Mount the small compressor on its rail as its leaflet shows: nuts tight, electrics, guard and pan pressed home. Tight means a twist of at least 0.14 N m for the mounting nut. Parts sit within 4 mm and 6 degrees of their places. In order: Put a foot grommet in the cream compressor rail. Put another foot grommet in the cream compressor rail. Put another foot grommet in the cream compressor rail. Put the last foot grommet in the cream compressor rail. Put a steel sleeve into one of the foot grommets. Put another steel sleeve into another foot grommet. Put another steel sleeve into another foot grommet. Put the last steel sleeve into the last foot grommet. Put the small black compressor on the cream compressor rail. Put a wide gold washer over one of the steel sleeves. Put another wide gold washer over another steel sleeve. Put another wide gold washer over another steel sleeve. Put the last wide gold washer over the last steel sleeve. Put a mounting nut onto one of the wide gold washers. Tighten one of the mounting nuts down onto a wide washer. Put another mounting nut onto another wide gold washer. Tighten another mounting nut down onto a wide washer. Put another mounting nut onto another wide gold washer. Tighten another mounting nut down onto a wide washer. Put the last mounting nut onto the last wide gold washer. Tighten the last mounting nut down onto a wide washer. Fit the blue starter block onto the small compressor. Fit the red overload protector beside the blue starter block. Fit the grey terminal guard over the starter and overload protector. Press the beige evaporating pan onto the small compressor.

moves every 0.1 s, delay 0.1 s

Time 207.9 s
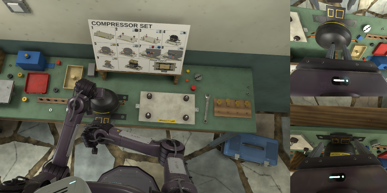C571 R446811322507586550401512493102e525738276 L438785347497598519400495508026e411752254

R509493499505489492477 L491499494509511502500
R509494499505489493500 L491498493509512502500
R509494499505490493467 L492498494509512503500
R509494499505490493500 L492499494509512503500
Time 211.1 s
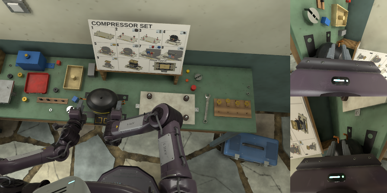C571 R467802344506550586497587450021e517706300 L420802347505550587503413549022e357728258

hold
hold
L500499498
hold
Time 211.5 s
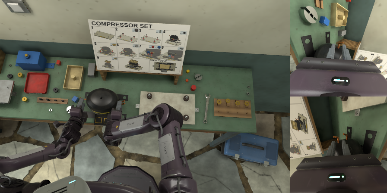C571 R467802344506550586497587450021e517706300 L420802348505550587503413550022e357728258

hold
R502500500
R502500500
L501499499
R501499499
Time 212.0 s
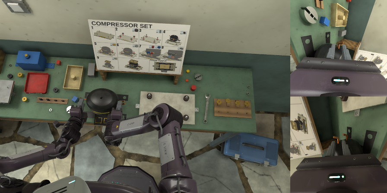C571 R467802345506550586497587450021e517706300 L420802348505550587503413550022e357728258

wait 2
R503501503e494497500 L503502503
R504503507 L505504507
R503503507 L504503507
R501502504 L502502504
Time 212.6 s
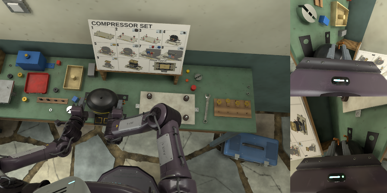C571 R468804347506550586497587450021e516705300 L421804350505550587503413550022e359729259

R501502504 L501502504
R501503505 L501502505
R502504506 L501503507
R502503507 L502504507
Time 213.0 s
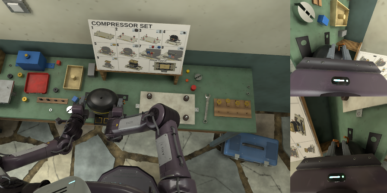C571 R468805350506550586497587450021e514705300 L421805353505550587503413550022e361730260

R501504507e501503499 L502503506
R501503504e503504499 L502502504
hold
L501500499
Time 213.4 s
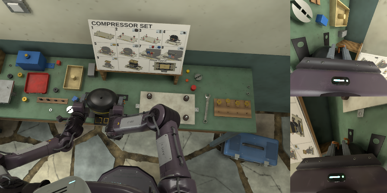C571 R469806352506550586497587450021e515706300 L421806355504550587503413550022e362731261

hold
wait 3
R501499499500500500478 L501499498500501500478
hold
L501499499500500500500
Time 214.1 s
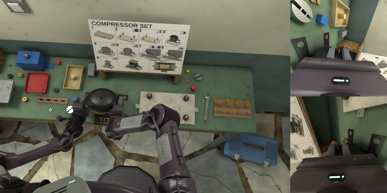C571 R469806352506550586497587450021e515706300 L421807355505550586503413550022e362731261

hold
hold
hold
hold
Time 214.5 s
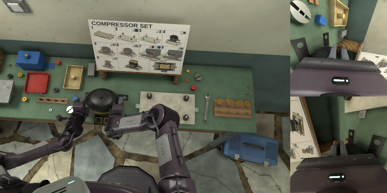C571 R469806352507550586501586450009e514706300 L421806356504550587507413550009e362730262

hold
hold
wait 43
R501500497 L500501497
R501499497 L500500497
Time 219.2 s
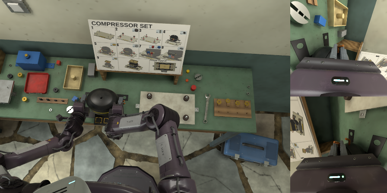C571 R469806352507550586501587450009e515706300 L421806355505550587507413549009e362730261

R501497497 L500498497
R501494497 L500495497
R501492497 L500493497
R501490498 L500491498
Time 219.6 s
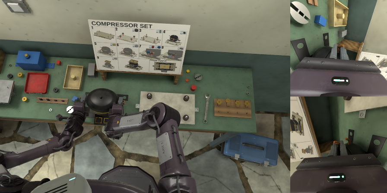C571 R469806352507551586501586449009e516706300 L421806355504551586507414550009e361730261

R501487498 L500488498
R501485498 L500486498
R501484499 L500484500
R501484500 L500483501
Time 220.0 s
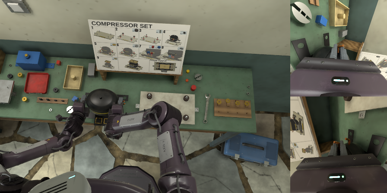C571 R468804351507552585502585448009e517705300 L421805354505552585507415552009e360729261

R501484501 L501483502
R501485502 L501483502
R500485501 L500483502
R500484501 L500483501
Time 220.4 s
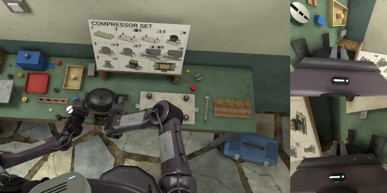C571 R469802352507552585502585448009e518703301 L421803355504552585507415552009e359729261

R500485500 L500484501
R501487500 L500485502
R501489500
hold
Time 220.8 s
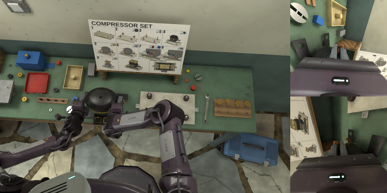C571 R469801352507552585502585448009e519703301 L421801355505552585507415552009e359728261

hold
R501489500 L500487501
hold
hold
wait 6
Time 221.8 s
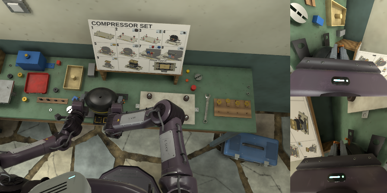C571 R468801352507552585502585448009e519703301 L421801355505552585507415552009e359728261

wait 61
R501488500
R501487500 L501486501
R501486500 L501484501e497495504
R501484501 L500482501
R501482501 L501481502
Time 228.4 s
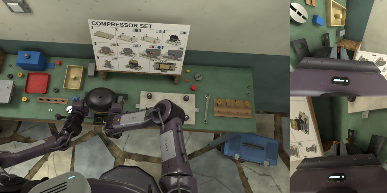C571 R469800352507552585502585448009e520702301 L421801355504552585507415552009e358727261

R501482501 L501480502
R502481501 L501479501502498496500
R503480501 L503478501
R505479501 L504478502
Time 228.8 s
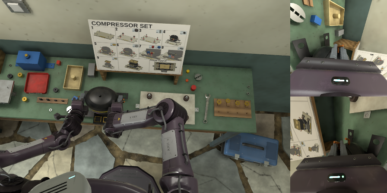C571 R469797352507552585502585448009e522701302 L422797355504552585507415552009e357726261

R506479501502502506500 L505478502
R506479501 L506477502
R507479501 L507476502
R508479501e507484503 L507477501
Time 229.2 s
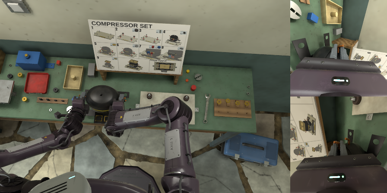C571 R471792352507553585501585447009e526698303 L424793355504553585507415552009e357725262

R508479501 L508477501502498496500
R509480501 L508478501
R509481501 L509479501
R509482501 L509480502
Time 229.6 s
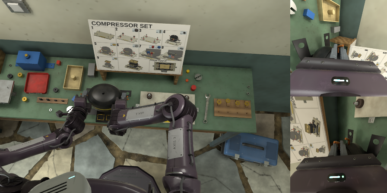C571 R474789352506553585501585447009e528694303 L427789355503553585507415553009e358725263

R509482501 L509480502
R508484500502502506500 L508482501
R508485501 L508483501
R508487500 L507485501
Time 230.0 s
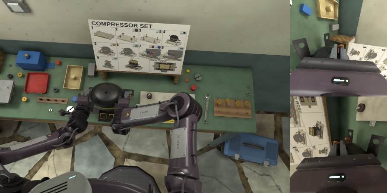C571 R478786353506553584501584447009e532691304 L431786356503553585508415553009e359726265

R507488500 L506486501
R506489500 L505487500502498495500
R505489501 L504487501
R504488500 L503487500
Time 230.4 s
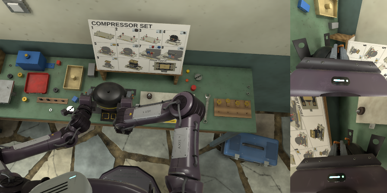C571 R481786353506554584501584446009e533689304 L433786356503553585508416553009e361727265

R503488500 L502487500
hold
hold
hold
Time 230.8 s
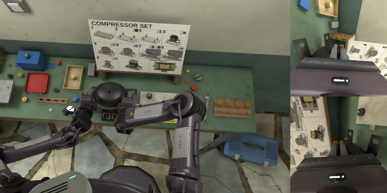C571 R481786353506553584501584446009e534689304 L434786356503553585508416553009e361728266

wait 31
B500498500
B500496500
B500495500
L502487500 B500494500
B500493500
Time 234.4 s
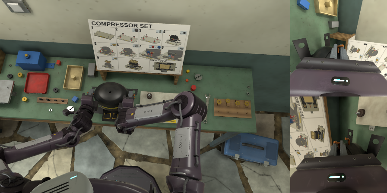C571 R483786353506553584501584446009e536689304 L436786356503553585508416553009e363728265

B500492500
B500491500
B500490500
B500490500
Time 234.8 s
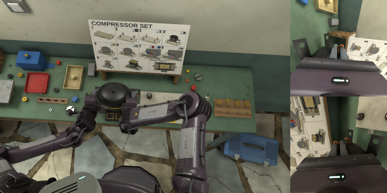C571 R487786353506553584501584446009e540689303 L440786356503553585508416553009e367728265

B500490500
B500490500
B500490500
B500491500
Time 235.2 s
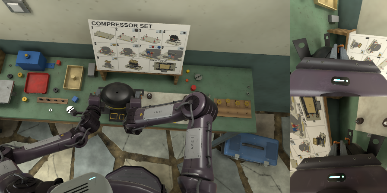C571 R491786353506553584501584446009e544689303 L444786355503553585508416553009e372728265

B500493500
B500494500
B500494500
B500495500
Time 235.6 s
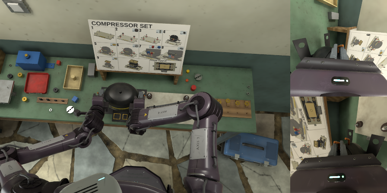C571 R495786352506553584501584446009e547689303 L448786355503553585508416553009e375728265

hold
hold
B500499500
B500498500
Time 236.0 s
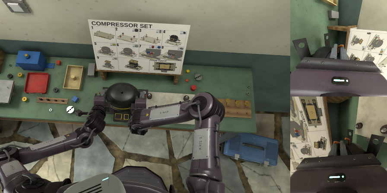C571 R496786352506553584501584446009e548689303 L449786355503553585508416553009e376728265

B500497500
B500495500
B500493500
B500492500
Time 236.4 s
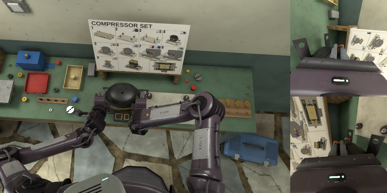C571 R497786352506553584501584446009e550689303 L450786355503553585507416553009e378728265

B500492500
B500491500
B500490500
B500490501
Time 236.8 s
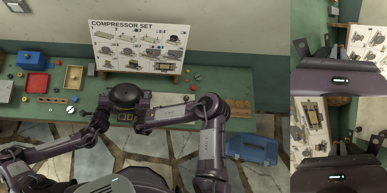C571 R501786352506553584501584446009e553689303 L454786355503553585508416553009e381728265

B500490500
B500490500
B500491500
B500492500
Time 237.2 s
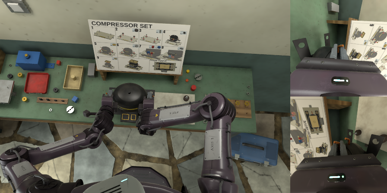C571 R506786352506553584501584446009e558689302 L459786354503553585508416553009e386728264

B500492500
B500493500
B500495500
B500496500
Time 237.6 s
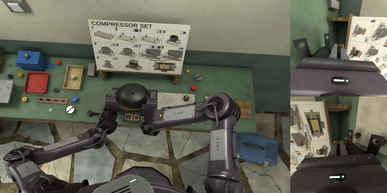C571 R509786352506553584501584446009e561689302 L462786354503553585508416553009e389728264

hold
hold
B500499500
B500498500
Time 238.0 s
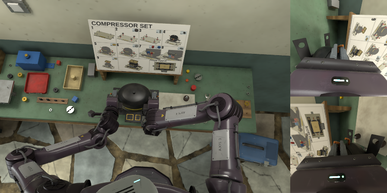C571 R510786352506553584501584446009e562689302 L463786354503553585508416553009e390728264

B500496500
B500495500
B500494500
B500492500
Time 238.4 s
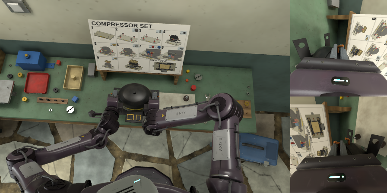C571 R511786351506553584501584446009e564689302 L464786354503553585507416553009e392728264

B500491500
B500491500
B500491500
B500490500
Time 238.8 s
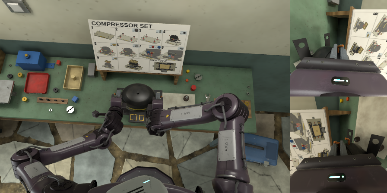C571 R516786351506553584501584446009e568689302 L468786354503553585508416553009e396728264

B500490500
B500490500
B500491500
B500491500
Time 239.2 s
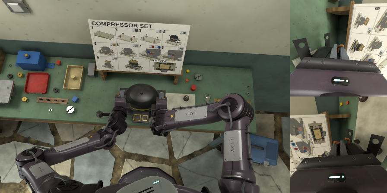C571 R519786351506553584501584446009e572689302 L472786354503553585508416553009e399728263

B500492500
B500493500
B500495500
B500496500
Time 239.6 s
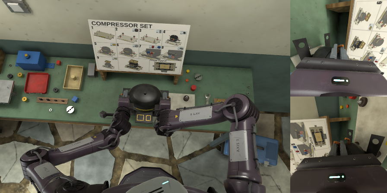C571 R523786351506553584501584446009e575689301 L476786354503553585508416553009e403728263

hold
B500499500
B500499500
B500498501
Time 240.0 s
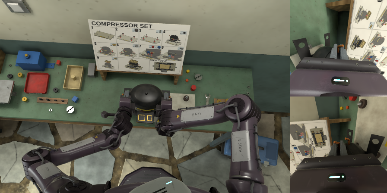C571 R524786351506553584501584446009e577689301 L477786354503553585508416553009e404728263

B500497500
B500495500
B500493500
B500492500
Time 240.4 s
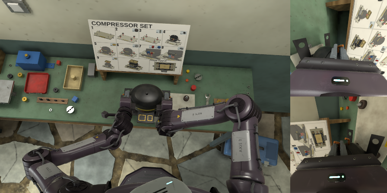C571 R526786351506553584501584446009e579689301 L478786353503553585507416553009e406728263

B500492500
B500491500
B500490500
B500490500
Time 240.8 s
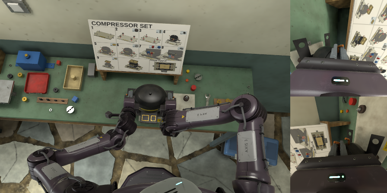C571 R530786351506553584501584446009e583689301 L483786353503553585507416553009e410728263

B500491500
B500491500
B500491500
B500491500
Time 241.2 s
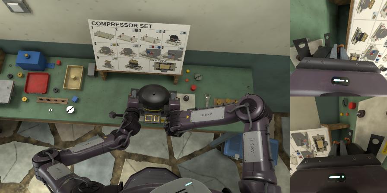C571 R534786350506553584501584446009e587689301 L487786353503553585507416553009e415728263

B500492500
B500493500
B500494500
B500496500
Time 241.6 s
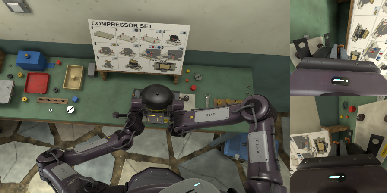C571 R538786350506553584501584446009e590689301 L490786353503553585507416553009e418728262

B500498500
hold
B500499500
B500498500
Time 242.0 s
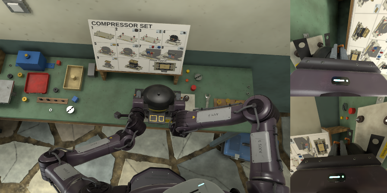C571 R538786350506553584501584446009e591689301 L491786353503553585507416553009e419728262

B500496500
B500495500
B500494500
B500493500
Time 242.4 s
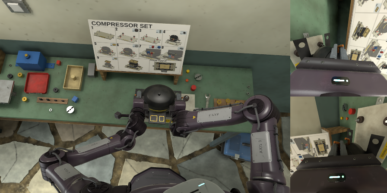C571 R540786350506553584501584446009e593689301 L493786353503553585507416553009e421728262

B500491500
B500491500
B500491500
B500490500
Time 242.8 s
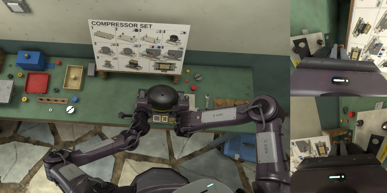C571 R544786350506553584501584446009e597689300 L497786352503553585507416553009e425728262

B500490500
B500490500
B500490500
B500491501
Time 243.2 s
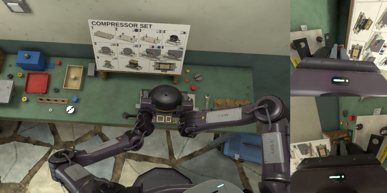C571 R548786350506553584501584446009e600689300 L501786352503553585507416553009e428728262

B500493500
B500493500
B500494500
B500496500
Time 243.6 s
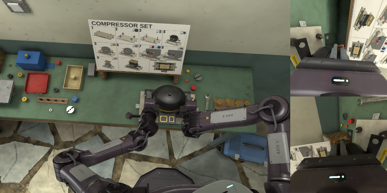C571 R552786349506553584501584446009e604689300 L505786352503553585507416553009e432728262

B500497500
hold
hold
B500499500
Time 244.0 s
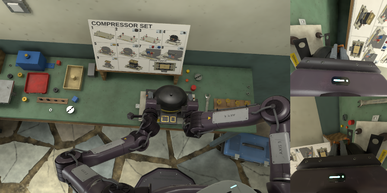C571 R553786349506553584501584446009e605689300 L506786352503553585507416553009e433728261

hold
hold
R501498497500500500500 L502498497500500500500
hold
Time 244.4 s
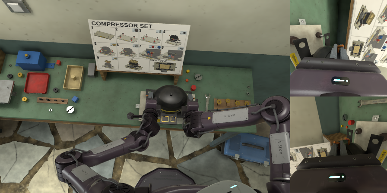C571 R553786349506554584501584446009e605690300 L506786352503554584508416553009e434728262

hold
hold
L501487499
hold
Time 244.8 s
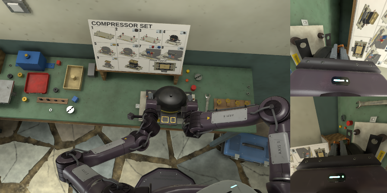C571 R553787349507555583503583445008e605690300 L506788352502555584509417554009e434728262

hold
hold
R501492497
hold
hold
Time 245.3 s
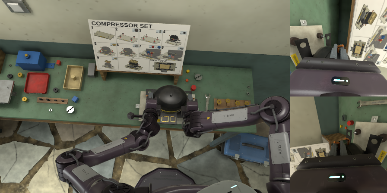C571 R553787350507554584503584445008e605690300 L506787352502554584509416554009e434728262

hold
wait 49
R501494496 L502494496
R501495496500501502500 L502495496500500499500
R501496496
